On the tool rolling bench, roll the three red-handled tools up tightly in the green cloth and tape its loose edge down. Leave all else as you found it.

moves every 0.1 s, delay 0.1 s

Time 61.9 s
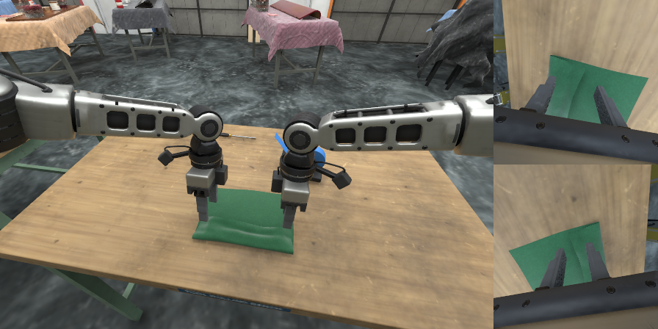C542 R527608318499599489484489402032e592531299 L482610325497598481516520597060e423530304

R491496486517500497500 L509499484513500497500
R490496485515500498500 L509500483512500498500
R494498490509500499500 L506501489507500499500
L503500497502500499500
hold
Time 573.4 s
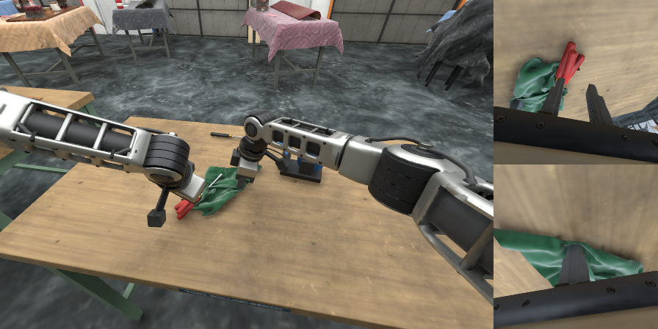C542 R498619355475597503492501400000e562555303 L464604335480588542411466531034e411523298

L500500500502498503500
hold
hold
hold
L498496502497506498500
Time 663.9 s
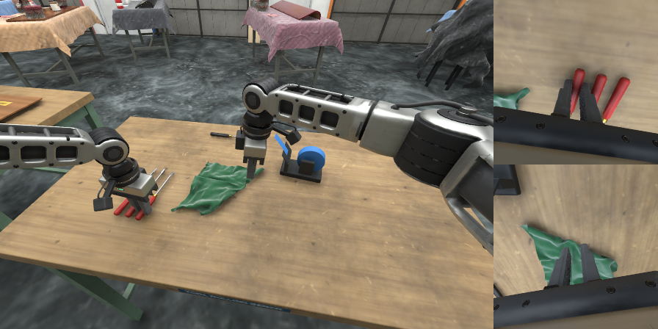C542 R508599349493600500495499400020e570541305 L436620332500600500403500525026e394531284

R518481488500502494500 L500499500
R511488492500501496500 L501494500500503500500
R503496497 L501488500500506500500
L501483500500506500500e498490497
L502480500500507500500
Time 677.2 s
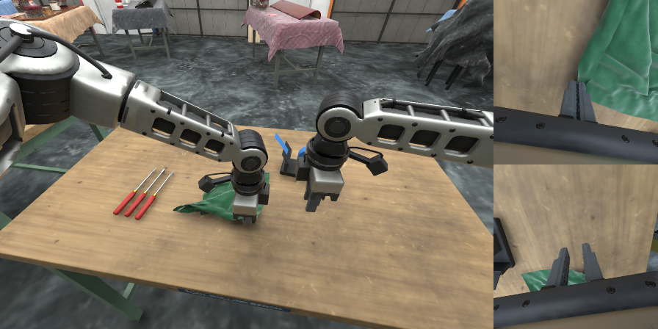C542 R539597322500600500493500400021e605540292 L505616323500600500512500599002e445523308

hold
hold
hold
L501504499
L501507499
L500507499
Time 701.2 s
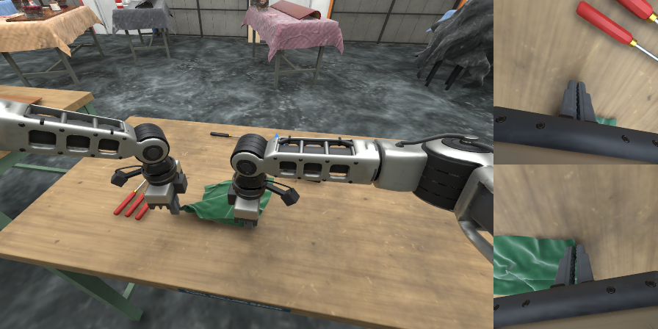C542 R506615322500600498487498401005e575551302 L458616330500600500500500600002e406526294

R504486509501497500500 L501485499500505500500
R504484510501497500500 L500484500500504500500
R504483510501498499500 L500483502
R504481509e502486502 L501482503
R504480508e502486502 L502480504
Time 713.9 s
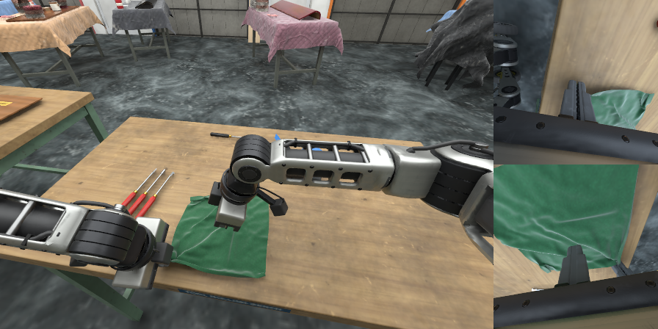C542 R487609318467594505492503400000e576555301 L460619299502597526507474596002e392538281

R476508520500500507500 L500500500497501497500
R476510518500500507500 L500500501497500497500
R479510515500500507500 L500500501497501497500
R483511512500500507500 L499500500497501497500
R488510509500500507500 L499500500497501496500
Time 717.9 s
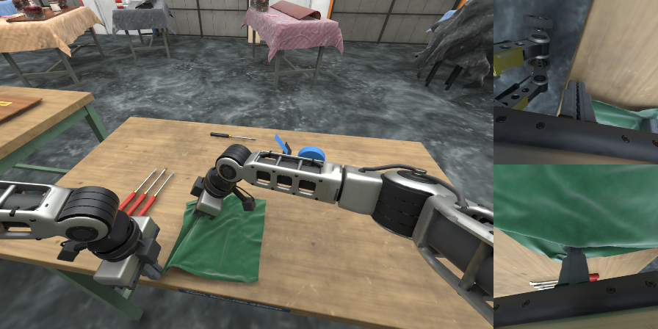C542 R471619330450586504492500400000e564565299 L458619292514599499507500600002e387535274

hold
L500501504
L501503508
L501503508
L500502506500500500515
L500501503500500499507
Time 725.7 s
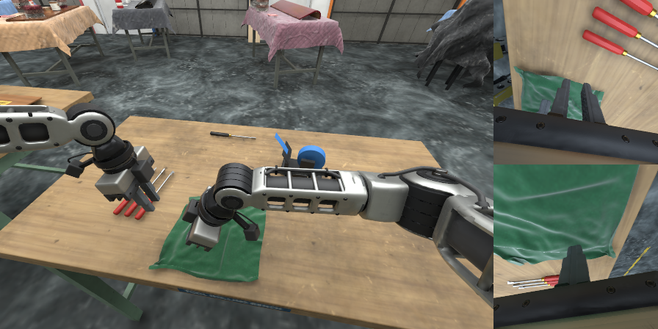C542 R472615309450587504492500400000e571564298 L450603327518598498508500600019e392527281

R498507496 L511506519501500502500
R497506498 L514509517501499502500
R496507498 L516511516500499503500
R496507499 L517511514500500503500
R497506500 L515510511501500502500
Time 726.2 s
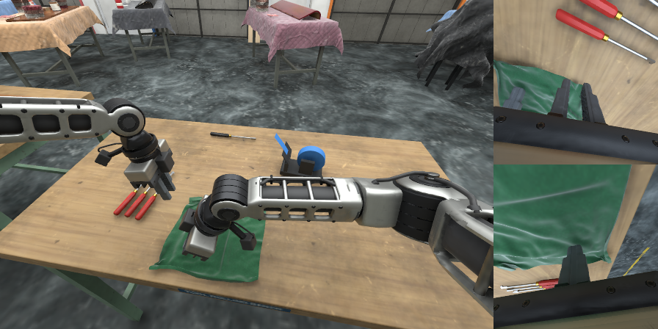C542 R470618307450587504492500400000e569566298 L457607337514599498507501600019e402529292

R497504500 L511508508501500502500
R498504500 L507505506
L503503503500500501500
hold
hold
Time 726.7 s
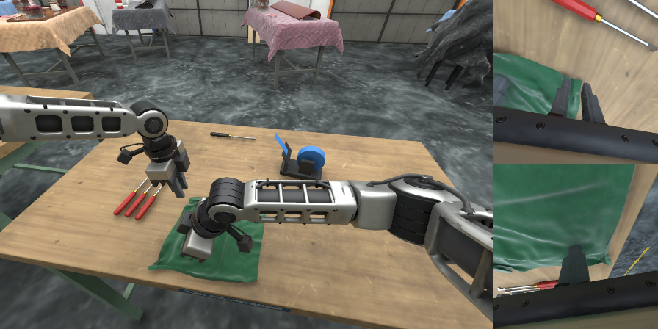C542 R469619307450586504492501400000e568567298 L462611340511599499507501600019e406530295

hold
L504505502498499501500
L508511503495498502500
L508512502494498503500
L506511501494498503500
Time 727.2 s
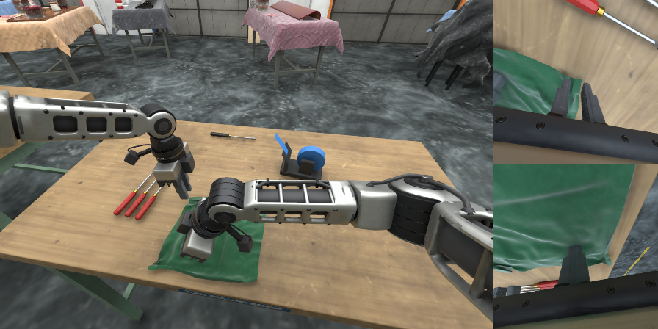C542 R469619307450586504492501400000e568567298 L464614341508599493505507600019e411532299

L505509501494498502500
L504508500495498502500
L502507501497499502500
L500506501
L500506501500500501500
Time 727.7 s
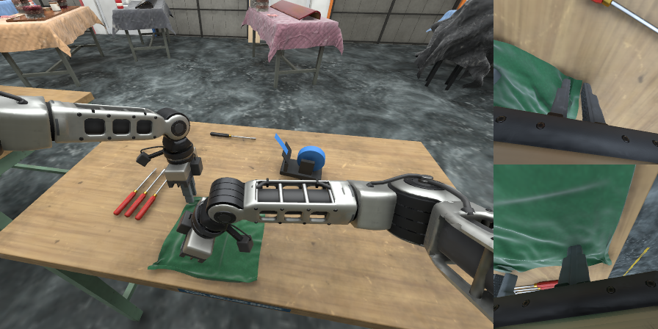C542 R469619307450586504492501400000e568567298 L466618342505599485502515599019e417536302

L499505501
L500504500
L500502500500500501500
hold
hold
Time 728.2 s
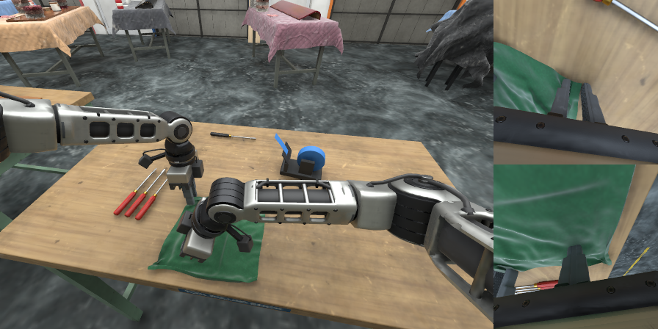C542 R469619307450586505492501400000e568567298 L466620342503599486502514599018e418536302

L500501500500500500497
Le502497501
hold
hold
L499501500
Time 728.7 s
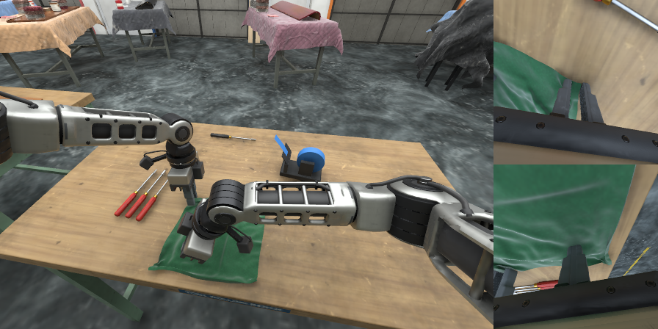C542 R469620307450586505492501400000e568567298 L466621342503599486502514599016e418536302

L499501500500500499497
hold
L500501500
hold
L500501500500500500497
hold
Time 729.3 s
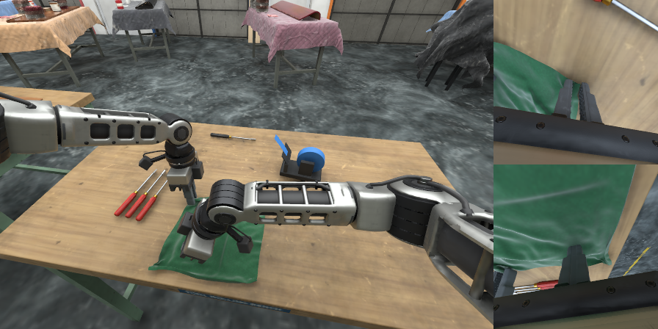C542 R469620307450586505492501400000e568567297 L466621342504599486502514599009e418537302

hold
hold
L500501500499500500497
hold
L500501500500500500506
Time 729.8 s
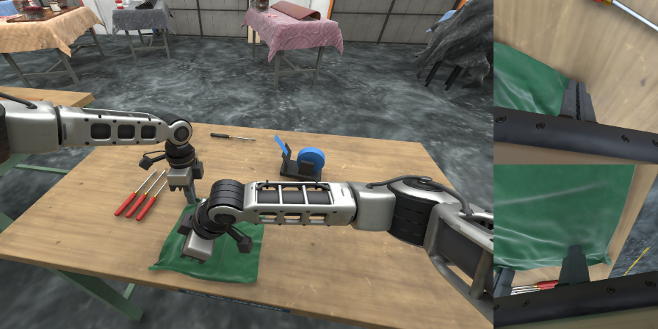C542 R469620307450586505492501400000e568567297 L466621342504599485502514599002e418537302

hold
hold
L500501502
L500501502500500500497
hold
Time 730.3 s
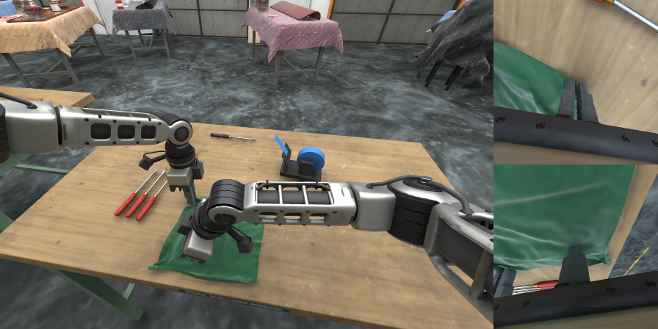C542 R469620307450586505492501400000e568567298 L466621342503599486502514599002e418537302

L500501500500500500505
hold
hold
hold
L500501501500500500495
hold
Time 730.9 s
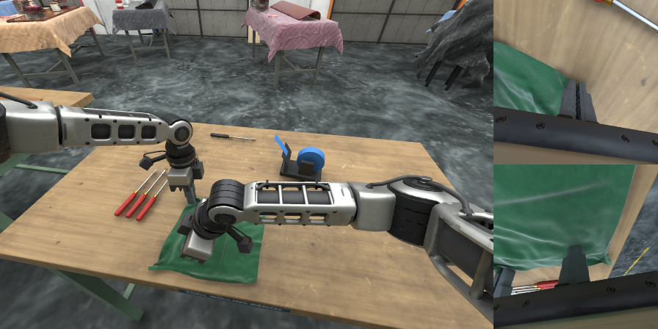C542 R469620307450586505492501400000e568567297 L466621342503599486502514599003e418537302

hold
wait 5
L500500502501500500500
L499499505503499500500
L498499506503498500500
L498499506503499500500
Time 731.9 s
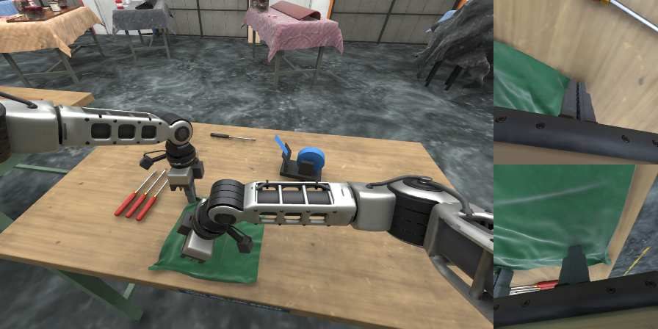C542 R469620307450586504492501400000e568567297 L466621343503599488501512599002e418536302

L499498506503499500500
L499498505503498499500
hold
hold
hold
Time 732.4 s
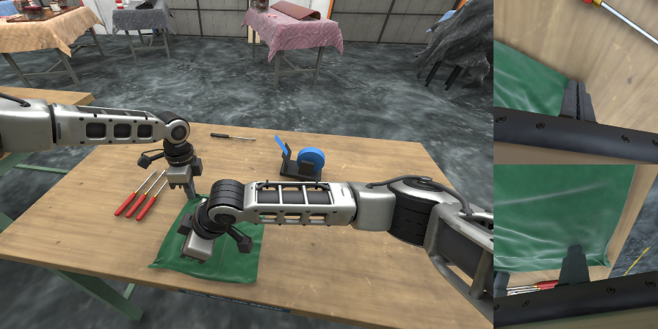C542 R469620307450586504492501400000e568567297 L465620345504600493498507600002e417536302

L500500502
L499500504
L499501504
L499501504
L499501504
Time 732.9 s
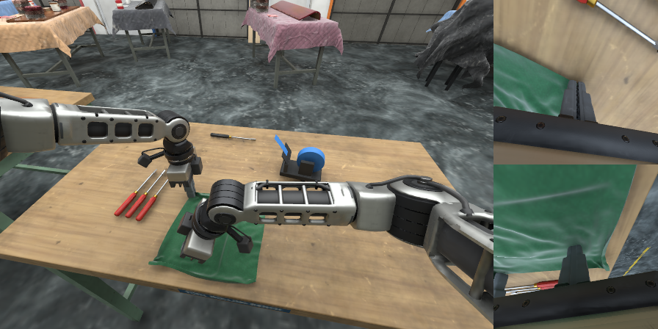C542 R469620307450586504492501400000e568567297 L465620347504600493498507600002e418536302

L499500503
L500500502
L500500501
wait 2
L499501501
L499501503
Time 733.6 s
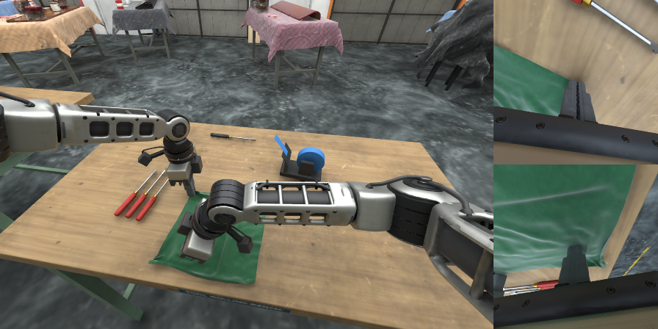C542 R469620307450586505492501400000e568567297 L464620347504600493499507600002e418537302

L499500504
L499500503
L499501503
L499501503
L500501502
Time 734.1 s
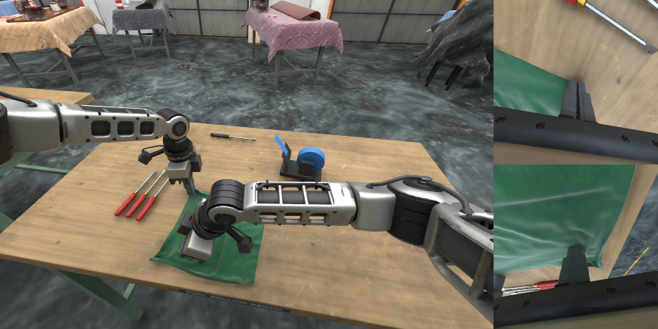C542 R469620307450586505492501400000e568567297 L464620349504600493499507600002e419537302

hold
hold
hold
L499502502502500502500
L499503503504500504514
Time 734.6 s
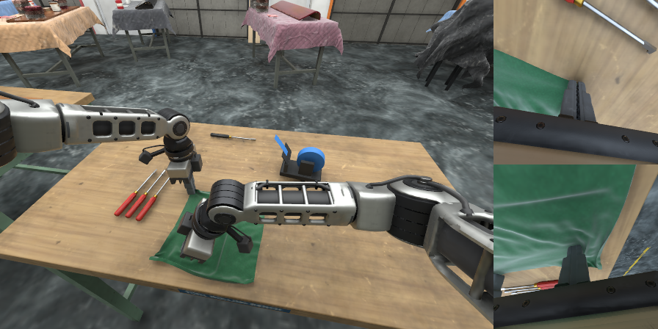C542 R469620307450586505492501400000e568567297 L464621350503600494498506600002e419537303

L500502502503501503507
hold
L500500501500500500507
hold
L500501500
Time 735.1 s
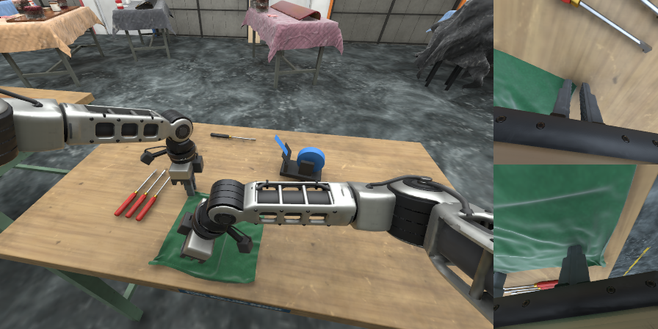C542 R469620307450586505492501400000e568567297 L464621350500600496499504600014e420537303

L500500500
R501500500499500499500 L499495500501498500500
R503496499499500498500 L499489501502497500504
R503490499500500497500e500497502 L499484502502497500500e496487498
R505486500500500497514e501491505 L499482501502496500504
R510486500500500496506 L496485500502490500500
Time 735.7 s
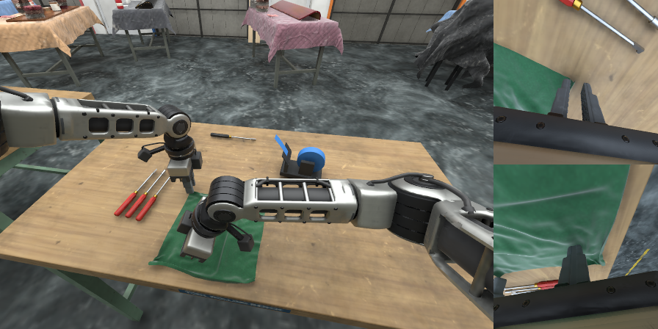C542 R470617307453588504492500400000e568565299 L463615351500600499495501600022e418532302

R517488499499500493494 L493488498500485500504
R525488498499500492500 L489489496499483500500
R532488497499500492503 L485490495500482500504
R540489497499500492500 L480490493500482500500
R545490497499500492504 L477491492500483500504
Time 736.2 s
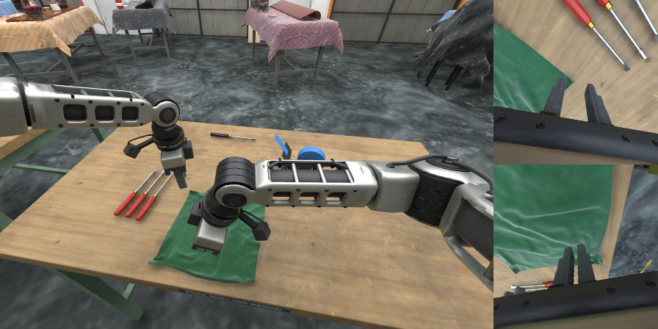C542 R483610306464593503492500400007e577557300 L458609348501600500465500594030e411528298

R547489496499500492500 L475492491500483500500e482491487
R548488496499500492500 L474493490499483501504
R550489496499500492500e533483491 L475493490499483500500
R550491496499500491505e533482488 L476494489500483500504
R548491496499499491500 L477494490500483500500
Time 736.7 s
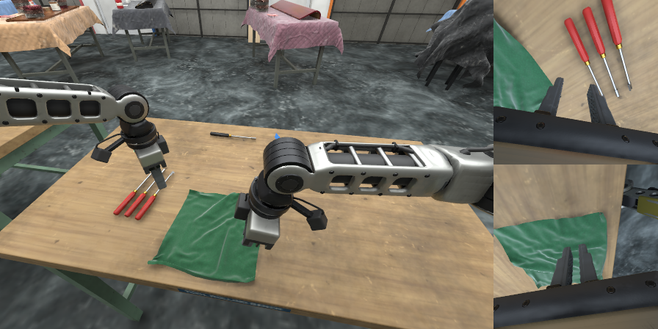C542 R510603304479598502492501400016e596548296 L444604343501600500437501577042e400523289

R545491496499499492503 L478495491500482500504
R540493496499500492500 L480496492499482501500
R533494498499500492500 L484496494499483500504
R524496499499500492500 L489497496500483500500
R515498499499500492500 L493499497500484500500
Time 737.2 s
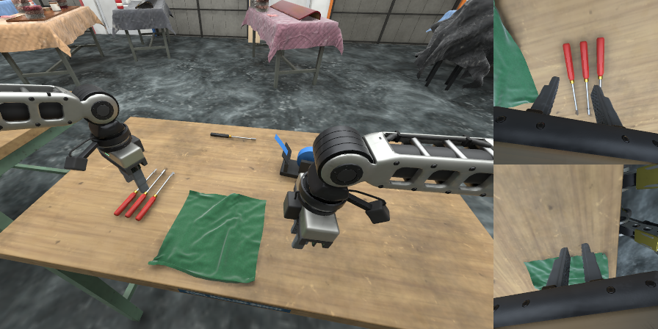C542 R532599303494600501492501400019e607544289 L433602339501600500414501552050e393524282

R507499499499500495500 L497500498500490500500
R502500500499500498506
hold
R500500500500500500496
hold
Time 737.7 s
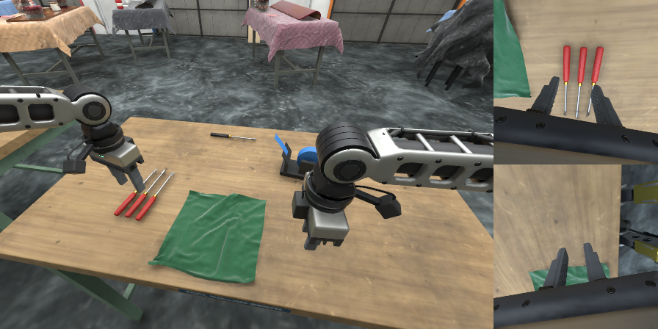C542 R535599302500600500492500400025e606543290 L432602338500600500409500541050e393524281

hold
hold
hold
L500507500500498500500
L501513500500495500505
L502516500500494500500
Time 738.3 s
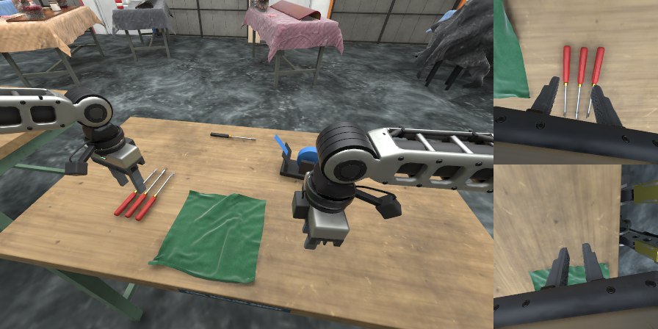C542 R535599302500600500492500400022e606543290 L432604338500600500407501538052e393525282

L502516500500494500500
L502515500500494500500
L502514500500495500500
L502515500500495500500
L501515500500495500500e504502504
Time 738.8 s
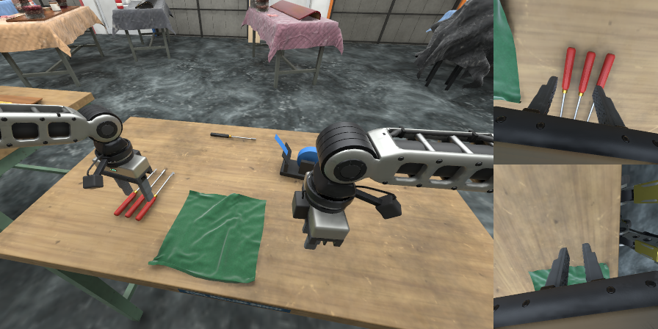C542 R535599302500600500492500400022e606543290 L433613338500600500404501527055e395528284

Re499498501 L500509499500496500503
hold
L500499500500500500496
hold
hold
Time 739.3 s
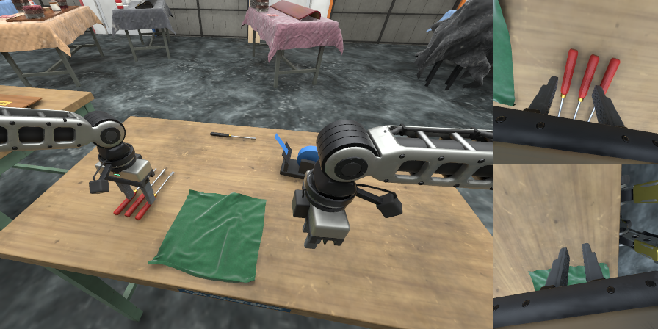C542 R535598302500600500492500400022e606542290 L433615338500600499403500524054e396527285

hold
L500505501
L500510501
L500511501
L499510500
L499507500
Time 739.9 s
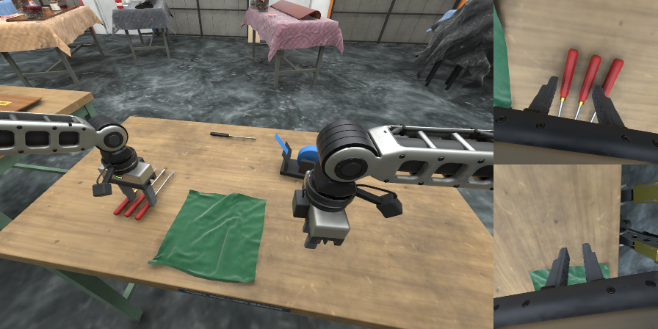C542 R535598302500600500492500400022e606542290 L433618338500600499403500524054e397529286

L500505500
hold
hold
L500500500500500500495
hold
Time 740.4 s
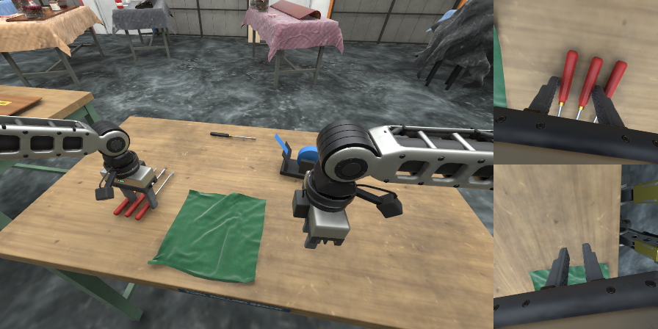C542 R535598302500600500492500400022e606542290 L433620338500600499403500524053e397530287

L500500500500500500496
hold
L500500500500500500495
hold
L500500500500500500496
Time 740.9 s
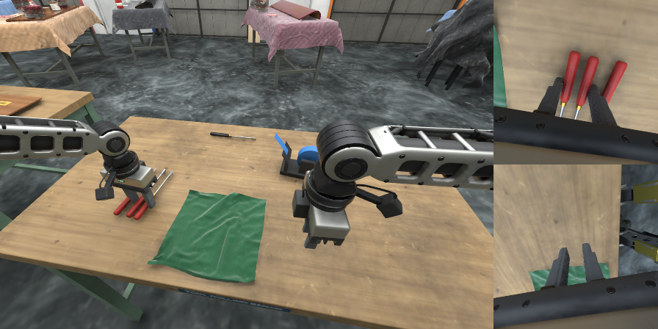C542 R535598302500600500492500400022e606542290 L433620338500600499403500524040e397530287

hold
L500500500500500500495
hold
L500500500500500500496
hold
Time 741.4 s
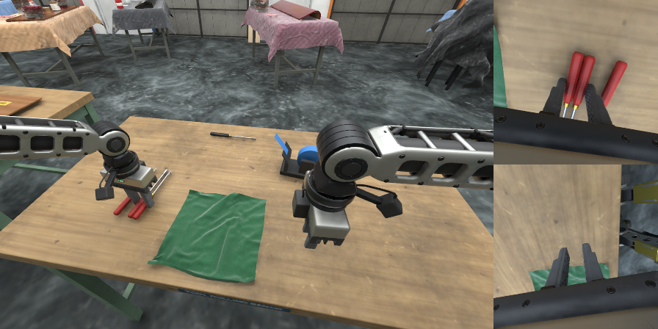C542 R535598302500600500492500400022e606542290 L433620338500600499403501524028e397530287

L500500500500500500472
hold
hold
hold
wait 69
L500493500
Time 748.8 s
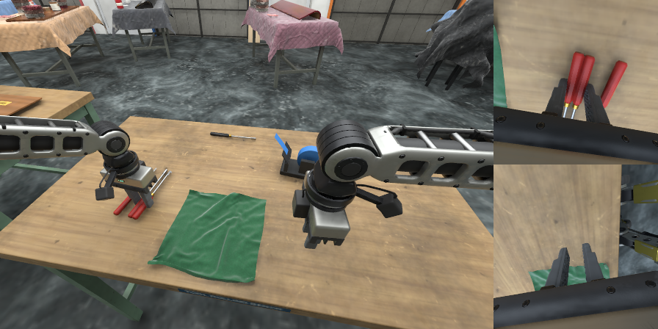C542 R535598302500600500492500400022e606542290 L433620338500600499403501524027e397530287

L501486499
L502486499
L502489499500501500500
L503492498500508500500
L506494496500514500500
